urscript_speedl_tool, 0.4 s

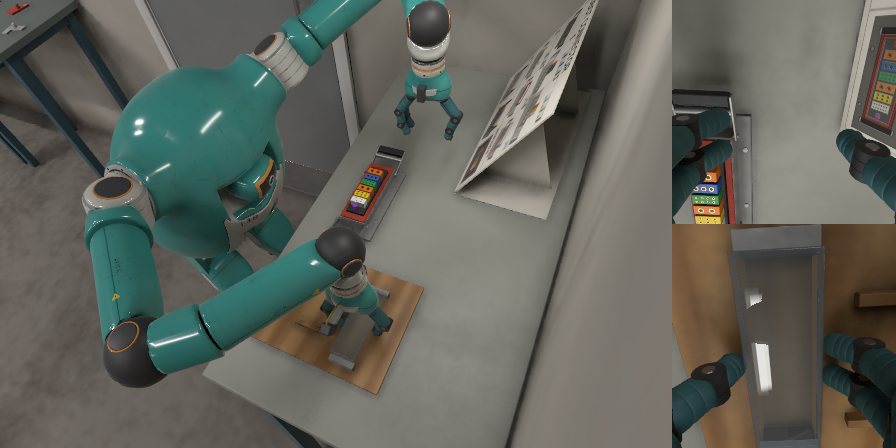R -77 765 358, 0 100 0, -89 0 46, 50, tips 0 -34 145, 12 33 147, -12 33 147. L 91 667 736, 0 100 0, 89 0 -46, 70, tips 0 44 146, 12 -43 147, -12 -43 147. Base. Camera 793, -12 79 60, 99 15 0

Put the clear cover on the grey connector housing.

speedl(in_tool([0.000, 0.000, 0.000, 0.00, 0.00, 0.00]), a=5) # right
rq_move(198) # right
set_thumb([0.000, 0.036, -0.012]) # right
set_index([0.000, -0.026, -0.007]) # right
set_middle([0.000, -0.026, -0.007]) # right
speedl(in_tool([0.000, 0.000, 0.000, 0.00, 0.00, 0.00]), a=5) # left
rq_move(113) # left
set_thumb([0.000, 0.000, 0.000]) # left
set_index([0.000, 0.000, 0.000]) # left
set_middle([0.000, 0.000, 0.000]) # left
set_base([0.000, 0.000, 0.000])
